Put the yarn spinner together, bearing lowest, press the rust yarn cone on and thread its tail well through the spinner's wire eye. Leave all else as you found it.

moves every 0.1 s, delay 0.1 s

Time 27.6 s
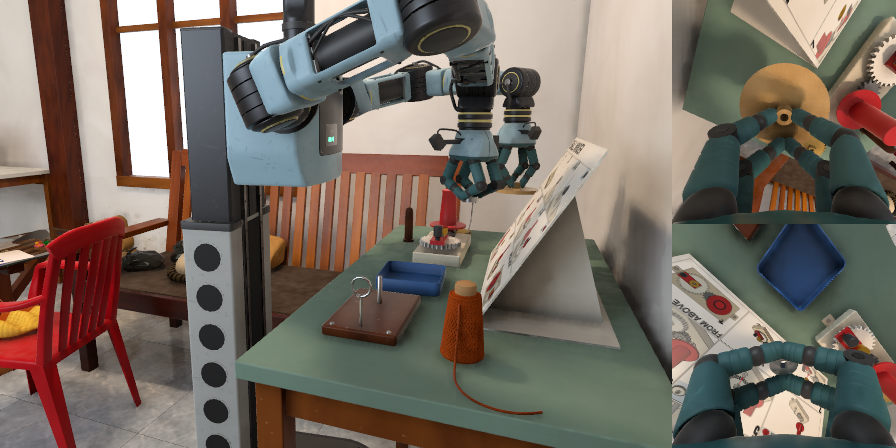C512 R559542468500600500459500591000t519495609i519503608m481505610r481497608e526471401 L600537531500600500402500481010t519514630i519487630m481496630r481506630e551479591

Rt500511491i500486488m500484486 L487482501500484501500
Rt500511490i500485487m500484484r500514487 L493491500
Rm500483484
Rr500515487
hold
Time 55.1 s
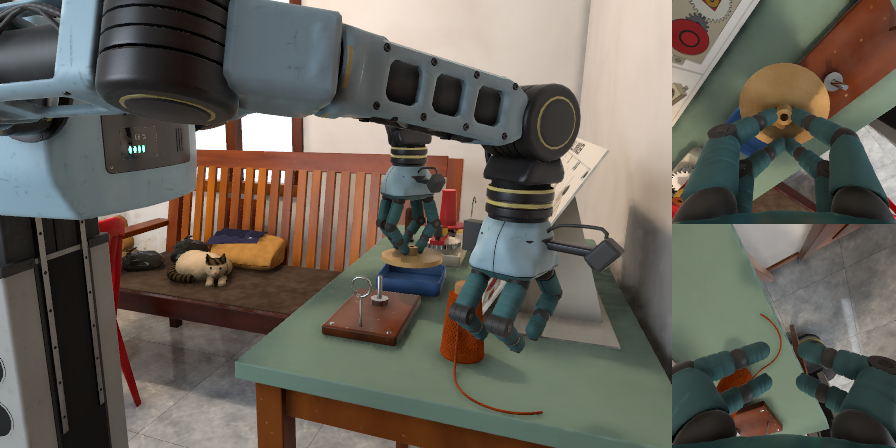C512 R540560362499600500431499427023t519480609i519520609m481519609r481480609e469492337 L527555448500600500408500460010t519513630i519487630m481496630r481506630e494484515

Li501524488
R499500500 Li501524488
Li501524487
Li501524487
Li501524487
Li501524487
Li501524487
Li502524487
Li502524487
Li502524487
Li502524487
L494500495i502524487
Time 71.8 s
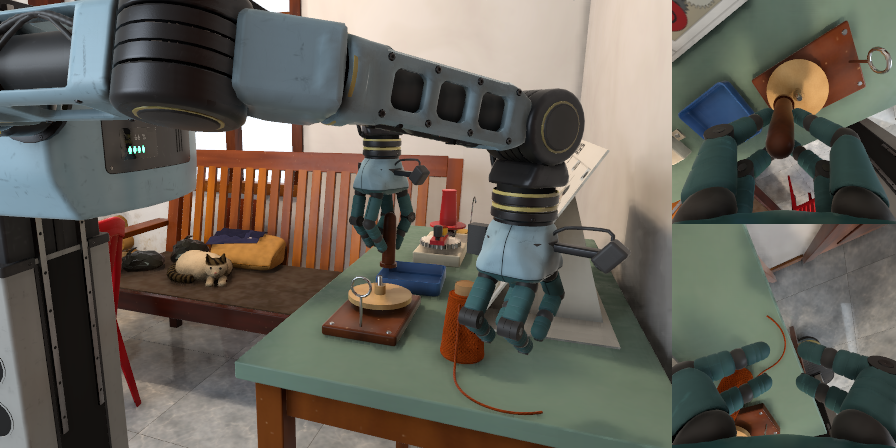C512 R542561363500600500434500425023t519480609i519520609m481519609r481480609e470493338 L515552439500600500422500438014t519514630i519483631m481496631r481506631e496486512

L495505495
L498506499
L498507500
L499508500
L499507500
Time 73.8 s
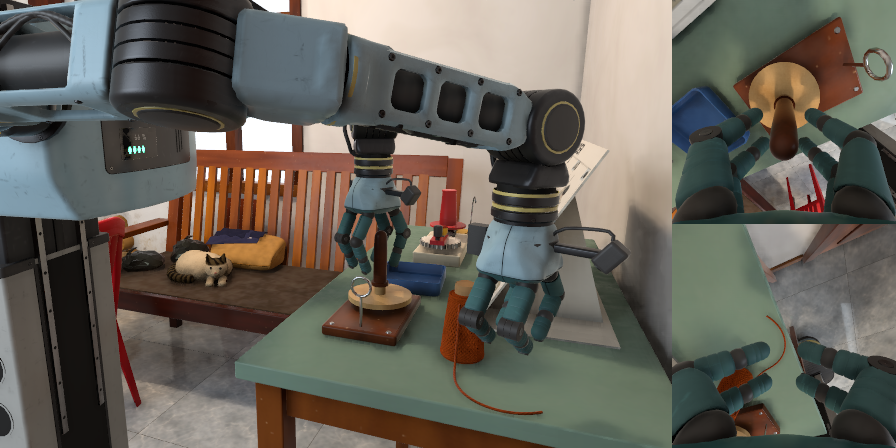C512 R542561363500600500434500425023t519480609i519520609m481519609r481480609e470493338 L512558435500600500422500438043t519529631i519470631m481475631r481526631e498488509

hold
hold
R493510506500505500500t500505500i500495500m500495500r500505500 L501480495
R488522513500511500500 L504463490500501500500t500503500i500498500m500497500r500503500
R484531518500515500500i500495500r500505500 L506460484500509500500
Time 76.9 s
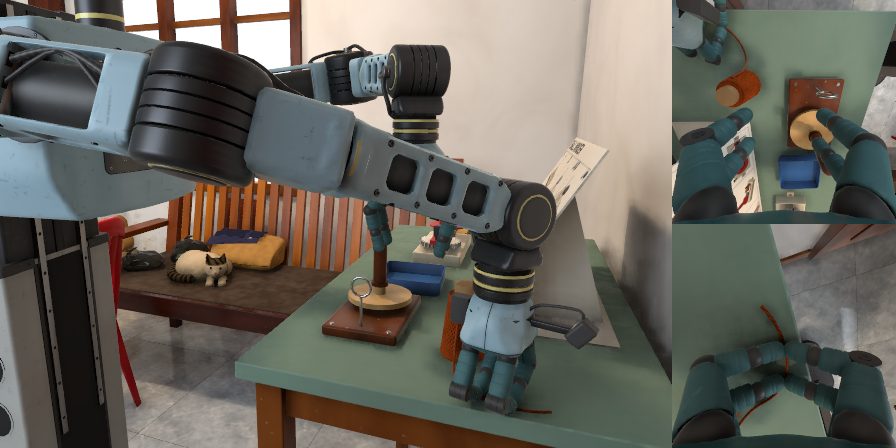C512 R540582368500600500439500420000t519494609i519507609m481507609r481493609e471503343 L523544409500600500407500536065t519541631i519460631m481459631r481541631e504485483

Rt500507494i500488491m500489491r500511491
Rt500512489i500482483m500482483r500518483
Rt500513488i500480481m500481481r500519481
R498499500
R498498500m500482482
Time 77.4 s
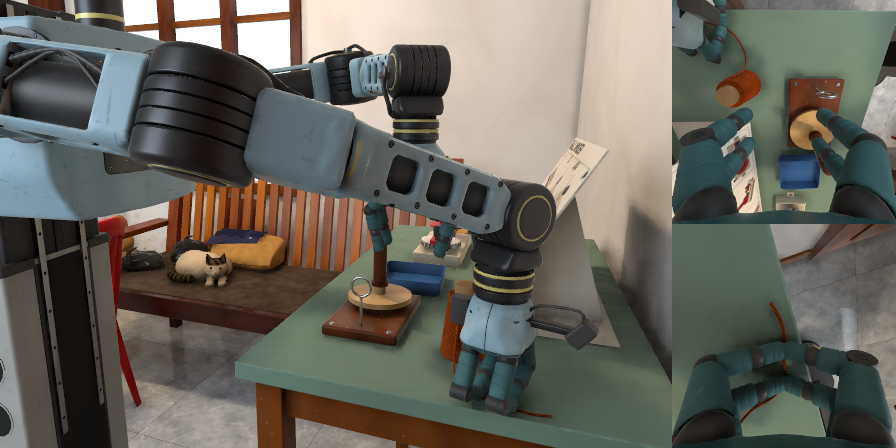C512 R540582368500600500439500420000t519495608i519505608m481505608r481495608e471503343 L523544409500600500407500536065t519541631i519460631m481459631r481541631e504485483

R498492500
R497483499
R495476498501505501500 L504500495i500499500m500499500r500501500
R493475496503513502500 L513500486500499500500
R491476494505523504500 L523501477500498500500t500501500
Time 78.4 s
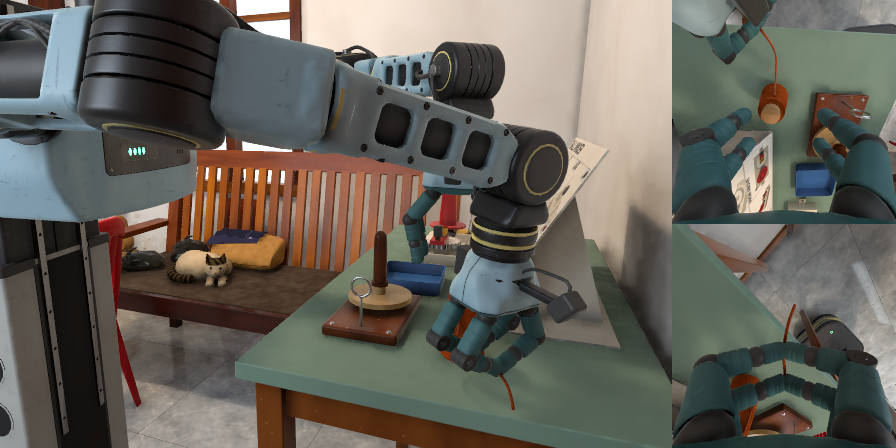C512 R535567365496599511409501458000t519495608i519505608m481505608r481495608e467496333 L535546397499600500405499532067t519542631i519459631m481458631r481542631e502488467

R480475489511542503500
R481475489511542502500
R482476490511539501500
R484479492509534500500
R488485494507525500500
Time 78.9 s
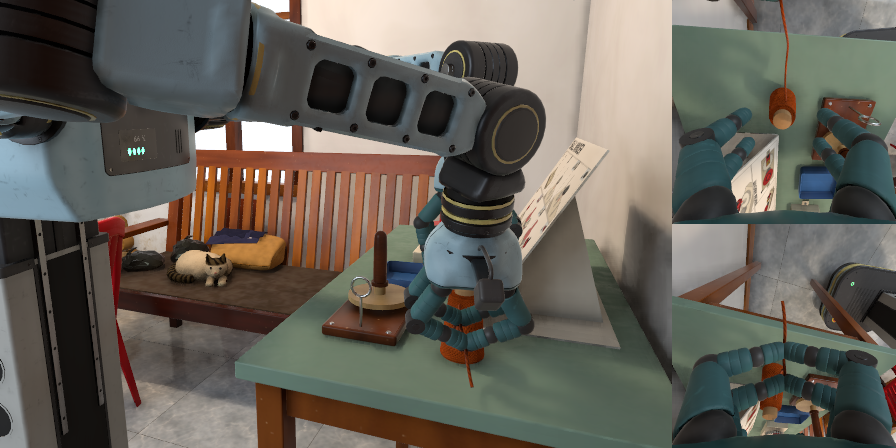C512 R529558361503597525400501509000t519495608i519505608m481505608r481495608e457491319 L538546395499600500405500531067t519542631i519459631m481458631r481542631e501489462

R492491497504515500500
hold
R498498501
hold
L499499501
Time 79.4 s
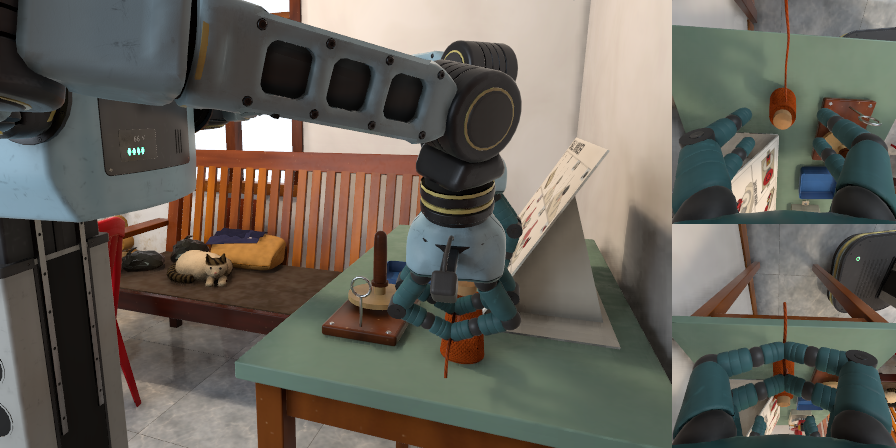C512 R526554359510595529405500532000t519495608i519505608m481505608r481495608e451490313 L538546395500600500405500531067t519542631i519459631m481458631r481542631e501489462

hold
hold
hold
hold
R500500502
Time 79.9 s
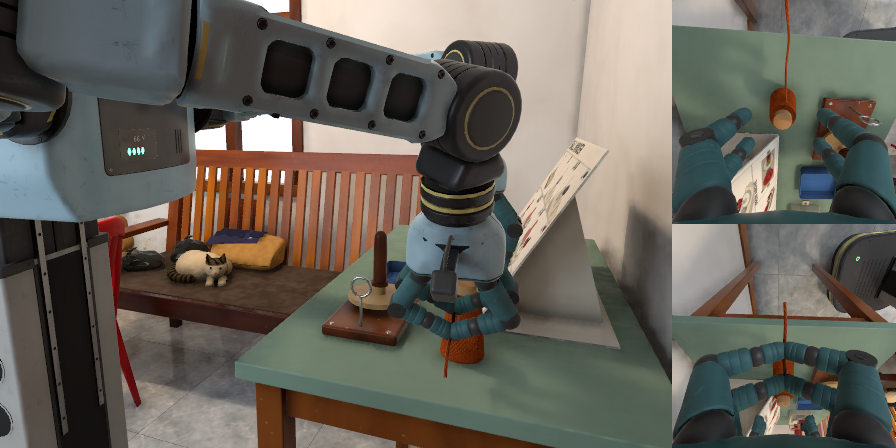C512 R526554359510595529405500531000t519495608i519505608m481505608r481495608e451490313 L538546394500600500405500531067t519542631i519459631m481458631r481542631e501489462

L499500502
hold
R499499502
hold
L499499502
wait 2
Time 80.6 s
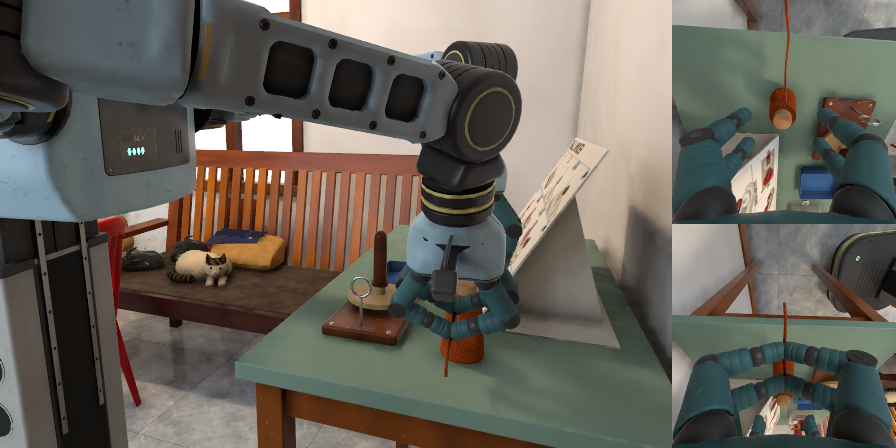C512 R526554360510595529405500531000t519495608i519505608m481505608r481495608e451490314 L538546395500600500405500531067t519542631i519459631m481458631r481542631e501489463

L501511503500501500500t500495500i500505500m500505500r500495500
L502522504500503500500
L502532504t500495500i500505500m500505500r500495500
L501535504500503499500t500499500i500501500m500501500r500499500
L500535503t500492500i500512499m500512499r500488499
L499532502t500497500i500503500m500503500r500497500e500513495
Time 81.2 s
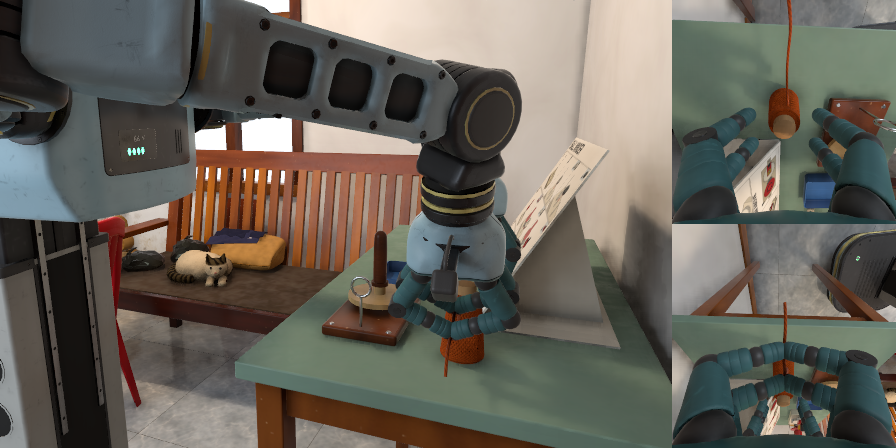C512 R526554359510595529405500531000t519495608i519505608m481505608r481495608e451490314 L539553395500600500406500534057t519537631i519463631m481463631r481537631e502493463

L499525501t500491499i500512498m500512498r500488498
L499517501t500502500i500497500m500498500r500503500
L499510501
hold
Lt500501500
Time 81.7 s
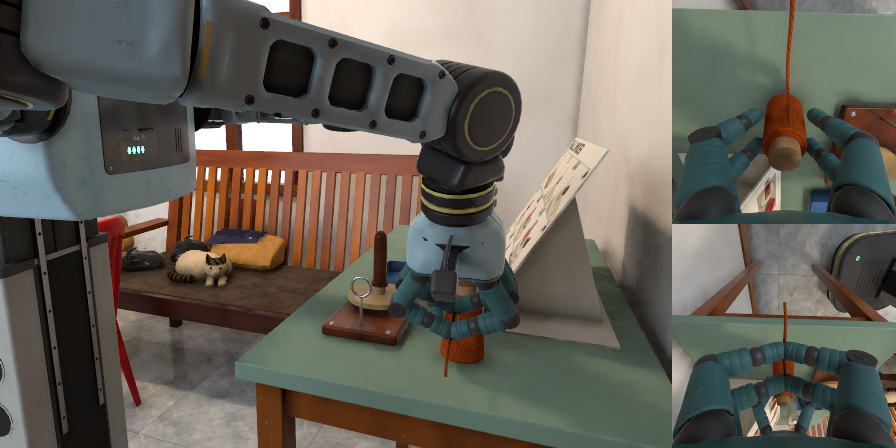C512 R526554359510595529405500531000t519495608i519505608m481505608r481495608e451489314 L539564396500600500406500535048t519533631i519469631m481469630r481532631e502496462

Lt500495500i500505500m500505500r500495500
Li500505500m500505500r500495500
Lt500495500i500505500r500495500
Lt500495500i500505500m500504500r500495500
Lt500495500i500505500m500504500r500495500
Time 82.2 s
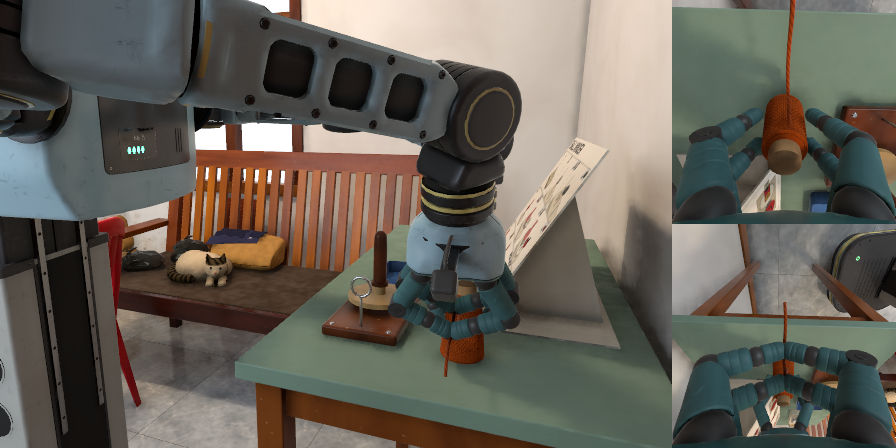C512 R526554360510595529405500531000t519495608i519505608m481505608r481495608e451489314 L539565396500600500406500535042t519529631i519471631m481471631r481530631e502497462

Lt500495500i500505500m500504500r500495500
Lt500495500i500505500m500504500r500495500
Lt500495500i500505500m500504500r500496500
Lt500498500i500500501m500504500r500501500
Lt500495498i500509497m500508498r500491497
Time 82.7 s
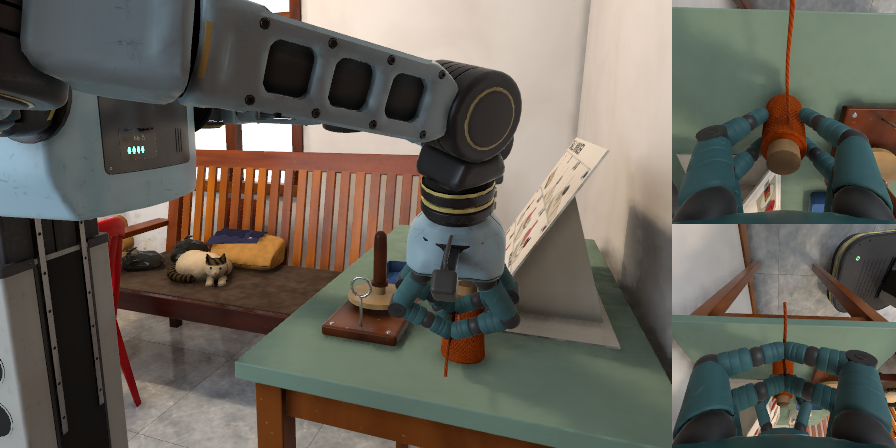C512 R526554360510595529405500531000t519495608i519505608m481505608r481495608e451489314 L539564396500600500406500535029t519522631i519476631m481476631r481524631e502497462

Lt500483494i500527489m500525491r500474490
Lt500473487i500540477m500538479r500460478
Lt500472486i500542474m500541475r500458475
hold
hold
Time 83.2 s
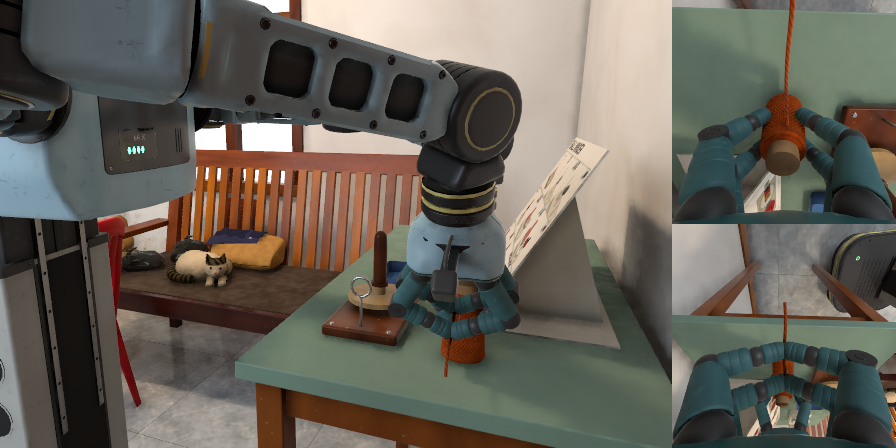C512 R526554360510595529405500531000t519495608i519505608m481505608r481495608e451489314 L539565396500600500406500535023t520519630i519479630m481479630r481521630e502497462

R498493503500502500500 L498490503t498475488
R495485506500504500500 L496480506
R489476515 L491467514
R483471523 L485460523
R478468531500501500500 L480456530
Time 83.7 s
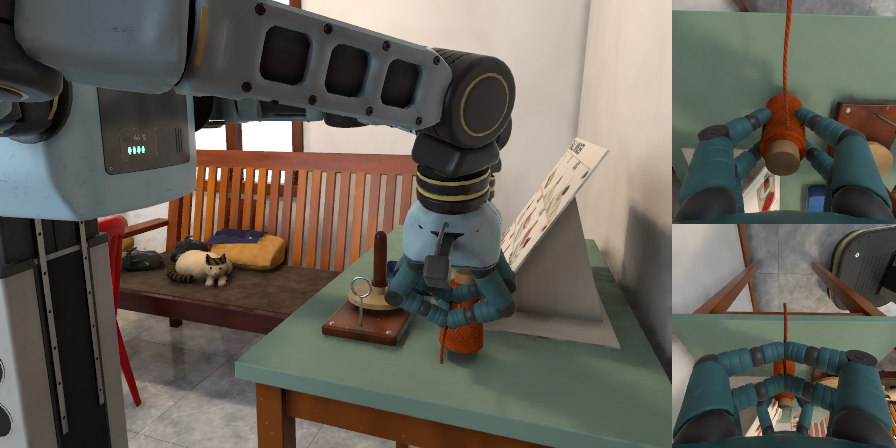C512 R525551361511595529406500534000t519495608i519505608m481505608r481495608e450488313 L538560397501600500406500535023t520519629i519479630m481479630r481521630e502494465

R476468535 L477455534
R475468536r500518482 L476455536500501501500
R475469536 L476455536
R475470535 L476455536
R475471536 L475457537
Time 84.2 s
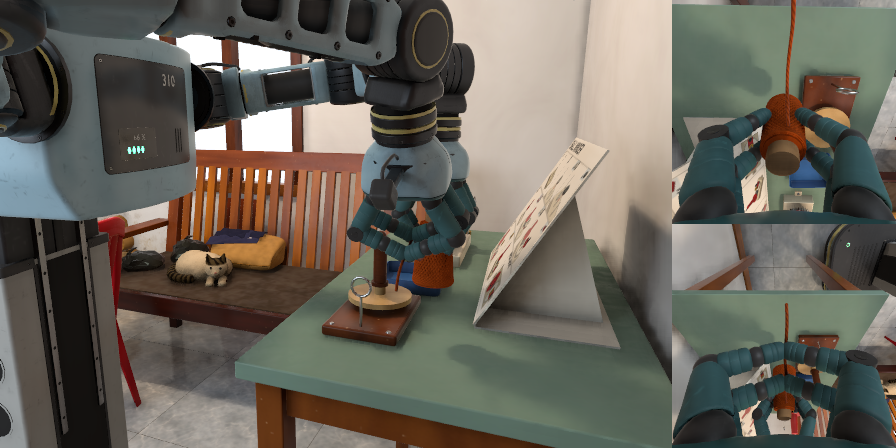C512 R516538374511595529406501535000t519495608i519505608m481505608r481495608e448482313 L530542409501600499407501536023t520518629i519479630m481479630r481521630e503484482

R474472538e504481509 L474459538
R473474540500501501500 L473464540
R472486541 L472480541
R473499539 L473497540
R480505528 L480505529501501501500
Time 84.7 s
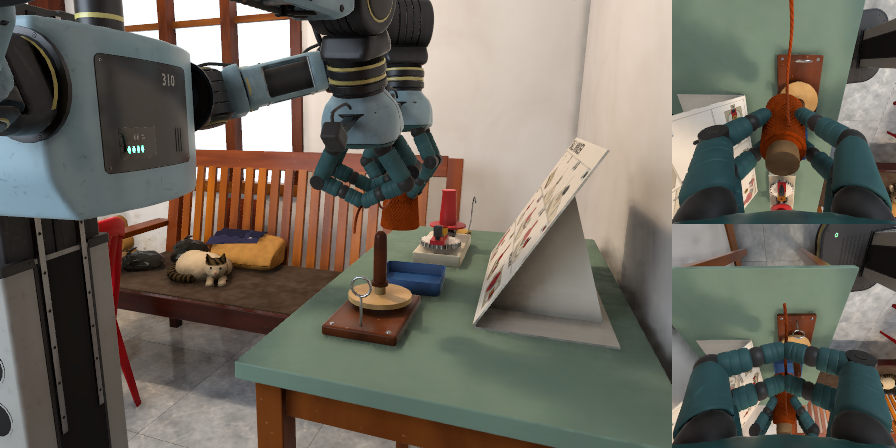C512 R506528389511595528407500536000t519495608i519505608m481505608r481495608e449475316 L519527424501600499407501536022t520518629i519479630m481479630r481520630e500478499

R488504515
L495502506
hold
R498500500
hold
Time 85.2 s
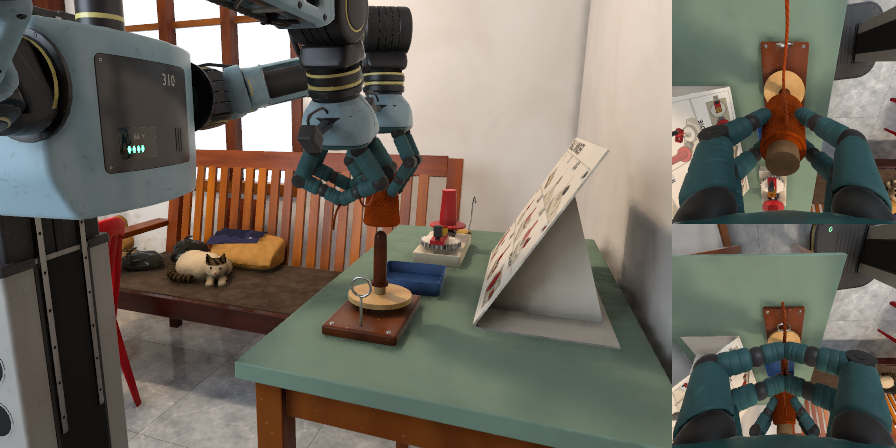C512 R501529396511595528407500536000t519495608i519505608m481505608r481495608e451474318 L515528432500600500407500537022t520518629i519479630m481479630r481520630e497479506

hold
R499503500 L499504500
R499507499 L498511499e501501498
R499513499 L498520499
R499518499 L499527499
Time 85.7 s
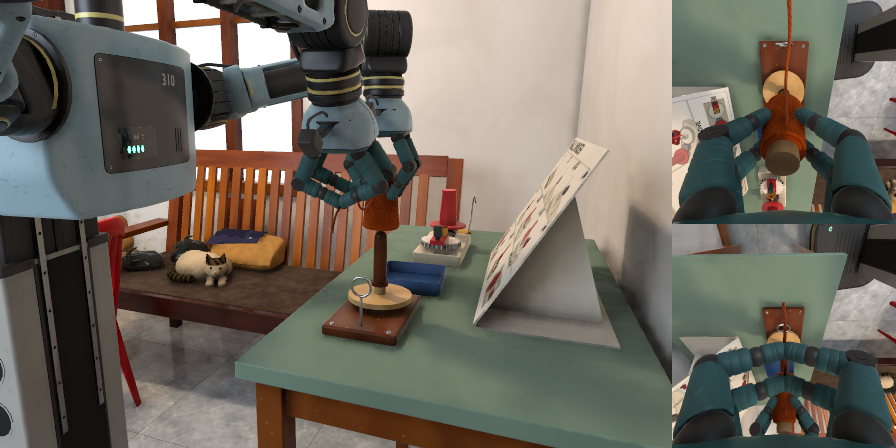C512 R501531396511595529407500536000t519495608i519505608m481505608r481495608e451474318 L515530432500600500407500536022t520518629i519479630m481479630r481520630e498480506

R499522500 L499532500
R499524500 L499536501
R498525500 L499538501
R498525500 L499537501
R499519500500500499500 L499530500i501540475m501540475r501460475
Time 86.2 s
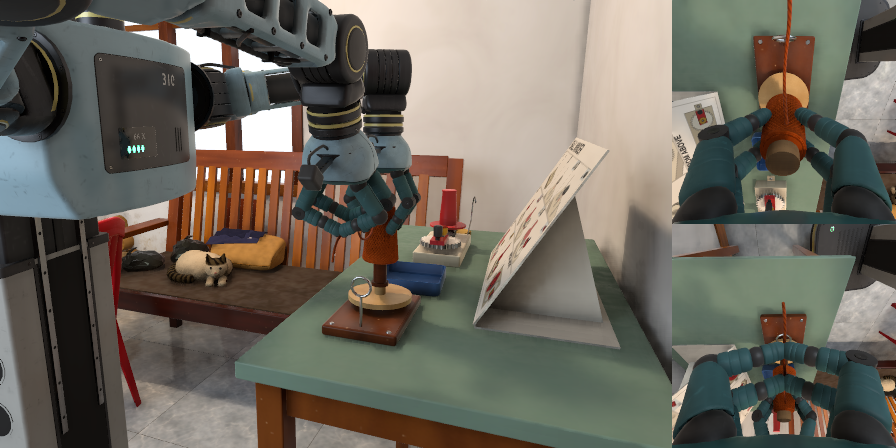C512 R501540396511595529407499536000t519495608i519505608m481505608r481495608e452477317 L515544432500600500407500536022t520518629i519479630m481480630r481520630e499484506

R499511500 L498523500i501540475m501540475r501460475
L498517500i501540475m501540475r501460475
L498513500i501540475m501540475r501460475
L498510500i501540476m501540475r501460476
L499509501i501540475m501539475r501460476
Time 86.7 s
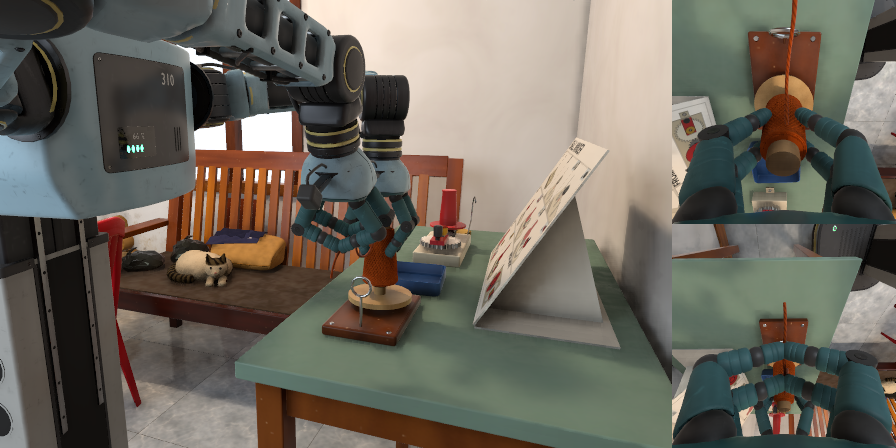C512 R500544396511595529407500536000t519495608i519505608m481505608r481495608e453479317 L514552431501600500407501536022t520518629i519480630m481480630r481520630e499488506

Lt499474487i500540476m500539477
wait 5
R501500500
hold
hold
hold
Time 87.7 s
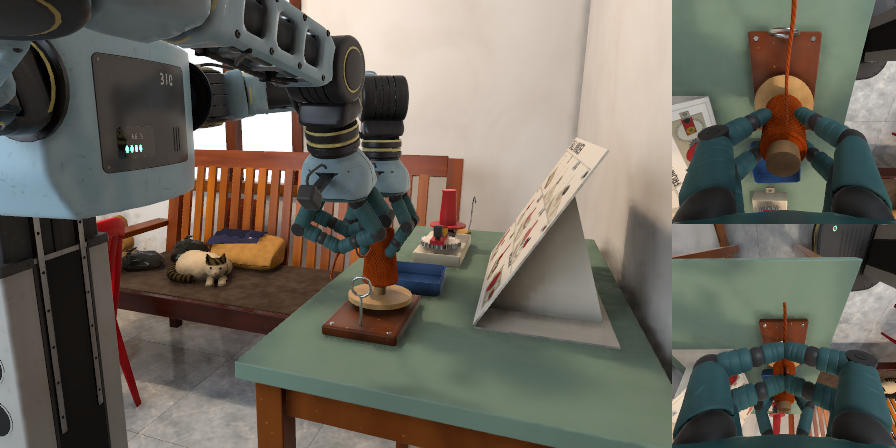C512 R501544396511595529407500536000t519495608i519505608m481505608r481495608e453479317 L515552431501600500407501537022t521518629i519480630m481480630r481520630e499488506

hold
L499504501
L499499501t499481491i500532484m500531484r500468484
Lt499493497i500512496m500511496r500488496
L499498501t500501500i500499500m500499500r500501500
Lt500503500i500497500m500497500r500503500
Lt500504500i500496500m500496500r500504500
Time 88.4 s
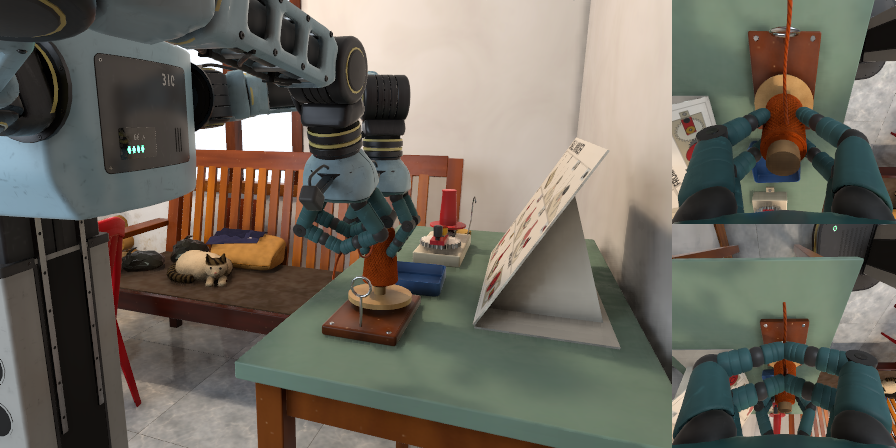C512 R501544396511595529407500536000t519495608i519505608m481505608r481495608e453479317 L515551431500600500407500537026t521520629i519477630m481478630r481523630e499488506

Lt499513501i500488500m500488500r500511500
Lt498514501i500487500m500486500r500512500
Lt498509502i500491501m500491501r500508501
L499500500t499503501i500497501m500497501r500503501
hold
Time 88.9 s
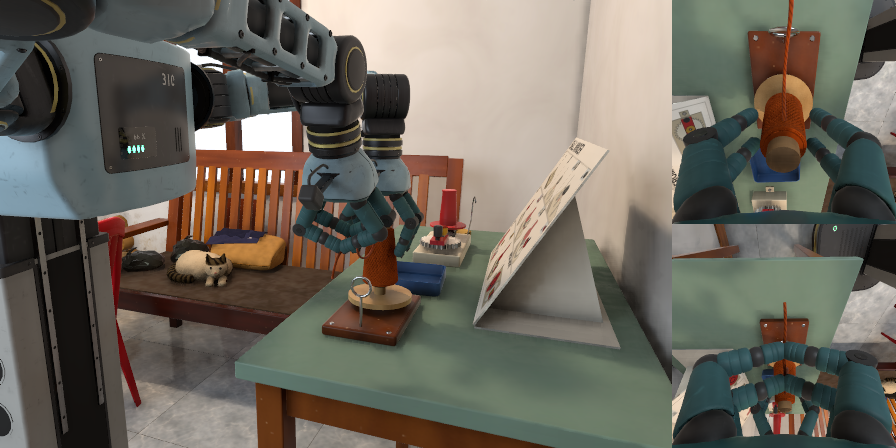C512 R501544396511595529407500536000t519495608i519505608m481505608r481495608e453479317 L515551432500600500407500537052t519534631i519465631m481465630r481534631e499488506

R500499500502500501500 L499498500500500499500i500501500m500501500
R502498500508502506500 L498489500500502495500
R506497501516503511500 L497477501499504490500e496485504
R515493504522504515500 L494467501499506486500
R524488508526505517500 L489463500499507484500
R531484513527505517500 L478469497499507484500
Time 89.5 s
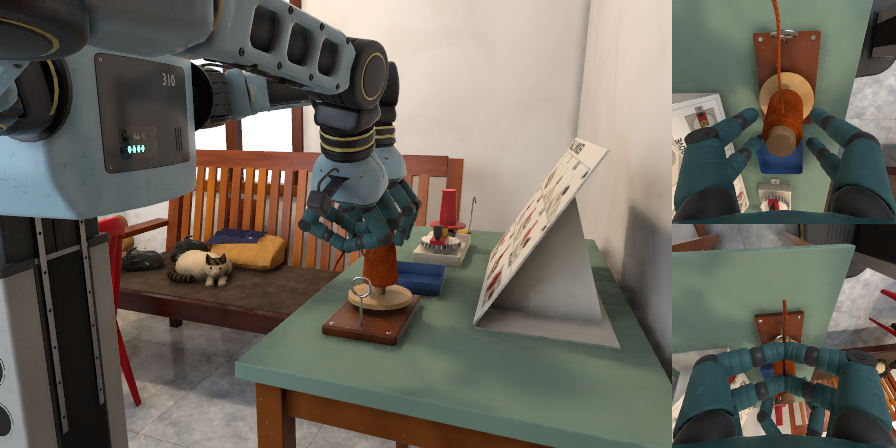C512 R503543397503591541408486538000t519495608i519505608m481505608r481495608e452484316 L514546432509600499409509540052t519534631i519466631m481466631r481534631e498484508

R536483517527505517500 L469480492499507484500t500496500i500504500m500504500r500496500
R538482523523504514500 L463497484498508484500t500492499i500511499m500511499r500488498
R538483529518504511500 L462511477498508483500t500496500i500504500m500504500r500495500
R534487537512503507500 L465521470498508483500t500495500i500505500m500505500r500495500
R527495543 L468525465498507484500t500497500i500505500m500504500r500496500
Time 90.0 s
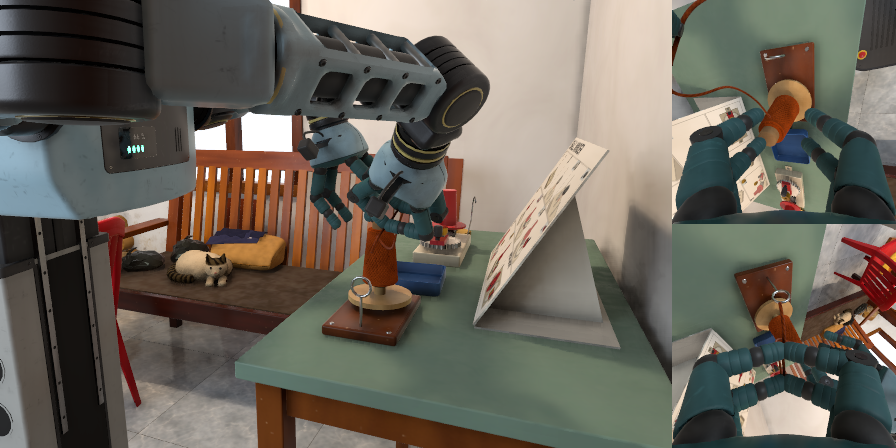C512 R517536404487572569417454533000t519495608i519505608m481505608r481495608e460493323 L504539427532595495418530548040t519529631i519472631m481472631r481527631e498479505

R515508544 L473524461499506488500t500487497i500520495m500520495r500480495
R501521540 L478520459499504493500t500495500i500505500m500504500r500495500
R489531529 L483515457t500497501i500502501m500502501r500498501
R481536519 L487511457499501499500t500498500i500503500m500503500r500497500
R478536509 L491507461t500491497i500514495m500515495r500486495
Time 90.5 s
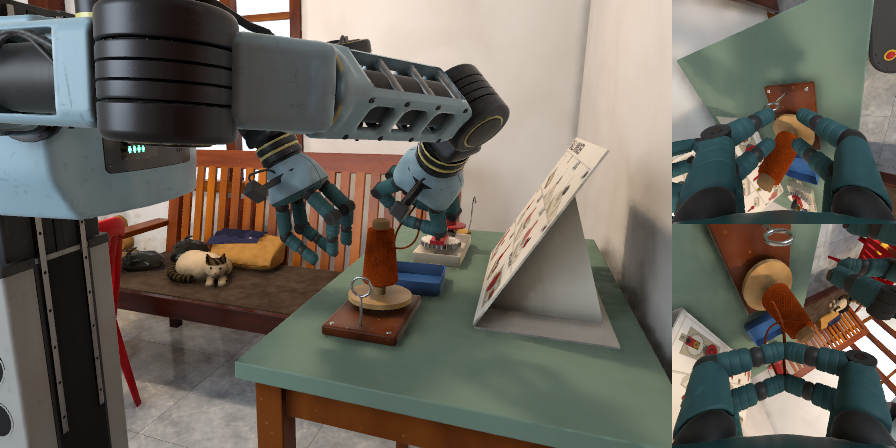C512 R523539420486567573420449531000t519495608i519505608m481505608r481495608e468497335 L494548412546589492427543554022t519521631i519482630m481481630r481518630e503481482

R479532503 L494504466t500497499i500503499m500503499r500497499
R485523500 L497502477t500502501i500494502m500495502r500506502
R491512500 L498500487
Li500494502m500494502
Lt500501501
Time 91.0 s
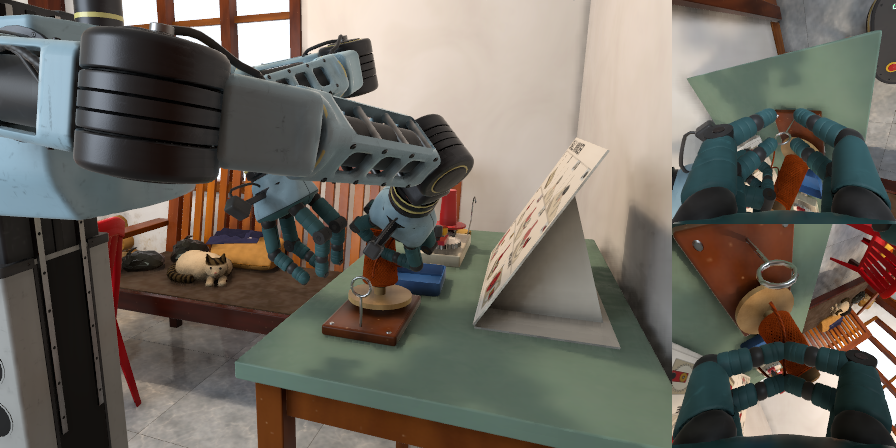C512 R516551422487567573419450531000t519495608i519505608m481505608r481495608e466502332 L492550399546588491427543554018t519518630i519483630m481484630r481516630e502482469

hold
R499500500
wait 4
R498500501
hold
hold
hold
R491503500496498501500
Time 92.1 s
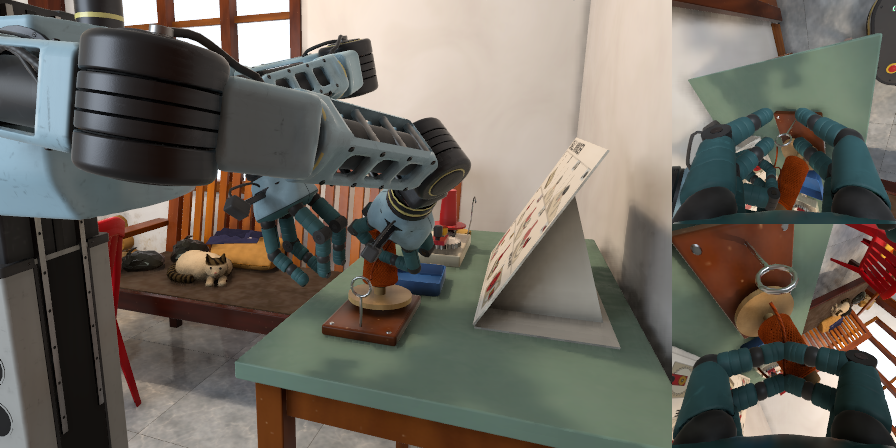C512 R516551422487567573419450532000t519495608i519505608m481505608r481495608e466502332 L492550399546588491427543554021t519519631i519481631m481481631r481519631e502482469

R485506500492496503500e504490505
R485509498489494504500
R489510495488493505500
R494511495486491505500
R495512495485490506500
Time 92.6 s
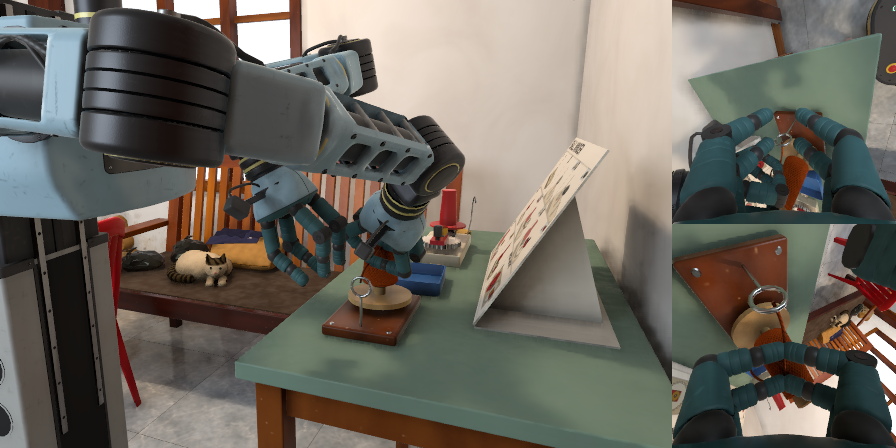C512 R511554421480573565420450532000t519495608i519505608m481505608r481495608e468499334 L492550399546588491427543554021t519519631i519481631m481481631r481519631e502483469

R496511497484490506500
R495511497483490507500
R494510497482489507500
R494510496481488507500
R494509496480488507500
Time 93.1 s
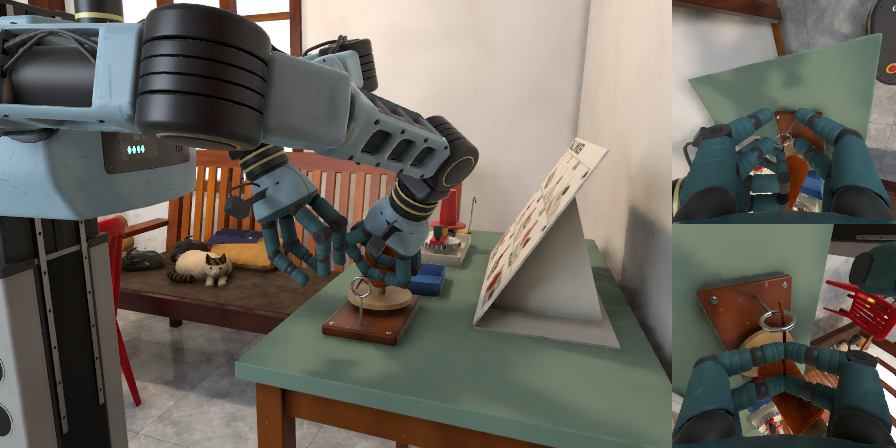C512 R510559419465583544420449532000t519495608i519505608m481505608r481495608e472497345 L492550399546588491427543554021t519519631i519481631m481481631r481519631e502482469

R494507495481488507500
R495504497486492505500
R497502498492495502500
hold
hold
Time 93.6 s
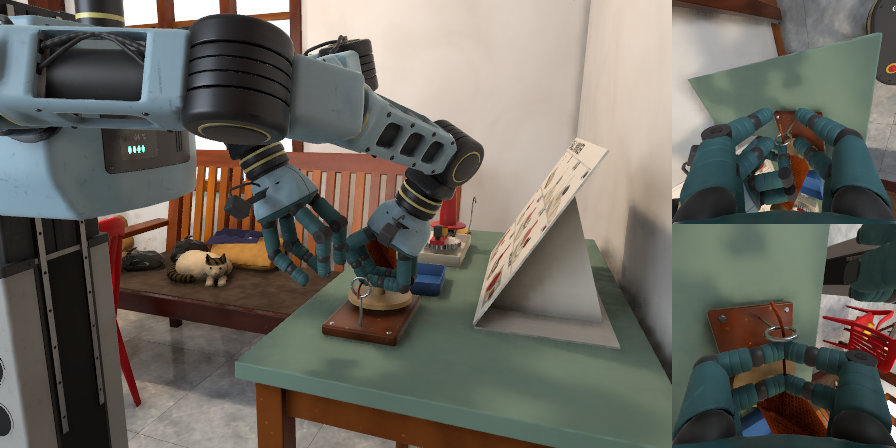C512 R508562417454586520420450532000t519495608i519505608m481505608r481496608e475496358 L492550399546588491427543554021t519519631i519481631m481481631r481519631e502482469

R498499500499500500500
hold
hold
hold
R499500500 L508508504t500499500i500501500r500499500
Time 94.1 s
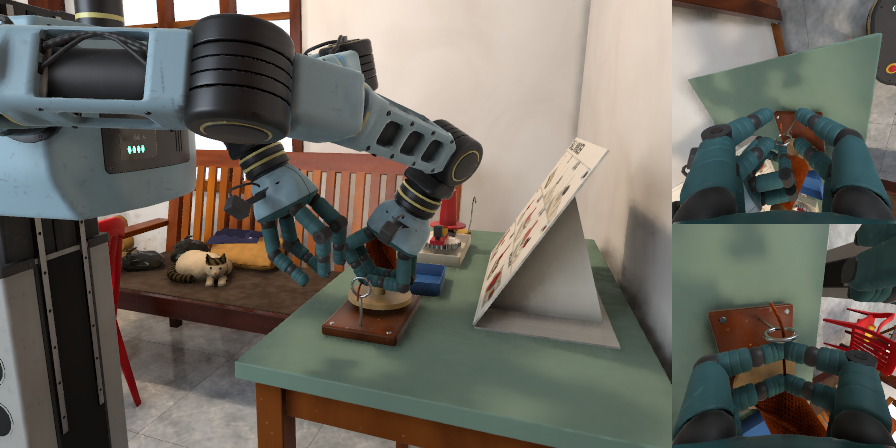C512 R507562417453587518420450532000t519495608i519505608m481505608r481496608e475496359 L492550399546588491427543554021t519519631i519481631m481481631r481519631e502483469

L516516506m500501500
L522523507500501500500
L522526506
L518523504
L512519501
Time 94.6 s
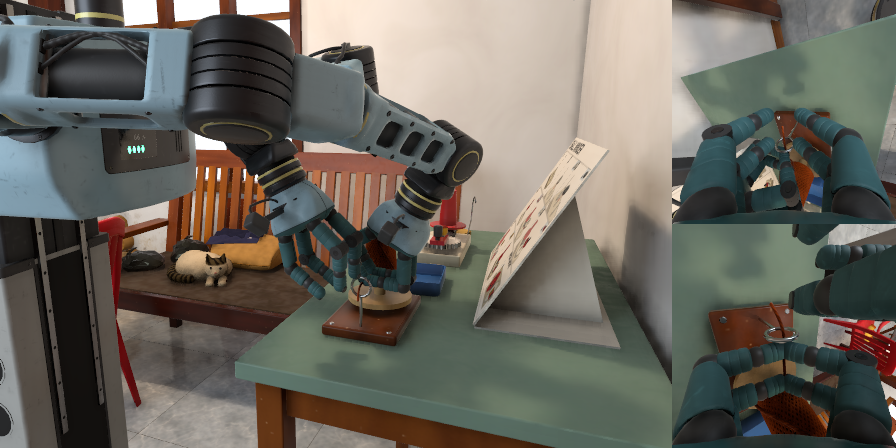C512 R508562417453587518420450532000t519495608i519505608m481505608r481496608e475496359 L498556401546589491428543554020t519518631i519482631m481482631r481518631e503485472

L506511500
hold
L500502500
hold
hold
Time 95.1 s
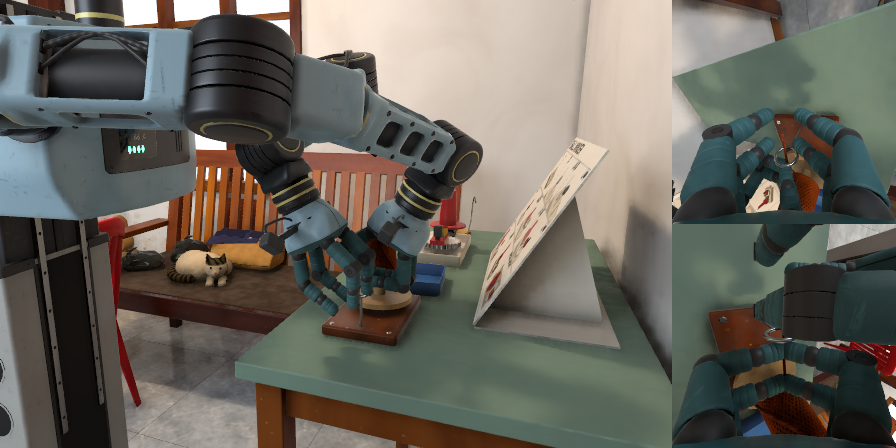C512 R508562417454587518420450532000t519495608i519505608m481505608r481496608e475496359 L501561401546588490428543554019t519518631i519482631m481482631r481518631e503488473

Lt500495500i500504500m500504500r500495500
hold
L499499500t500495500i500504500m500504500r500495500
Lt500495500i500504500m500504500r500495500
Lt500495500i500504500m500504500r500495500
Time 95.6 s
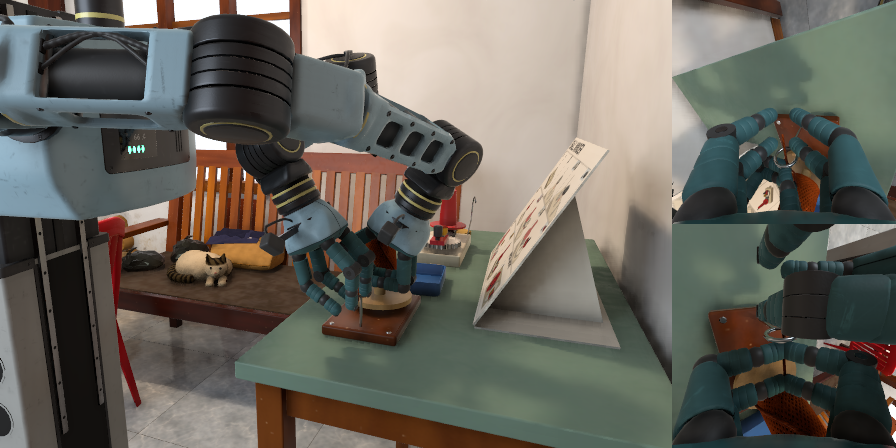C512 R508562417453587518420450532000t519495608i519505608m481505608r481496608e475496359 L501561401546588490428543554010t519513631i519486631m481486631r481513631e503488473

Lt500495500i500504500m500504500r500495500
Lt500494500i500504500m500504500r500495500
Li500504500m500504500r500495500
Lt500494500i500504500m500504500r500495500
Lt500495500i500505500m500505500r500495500
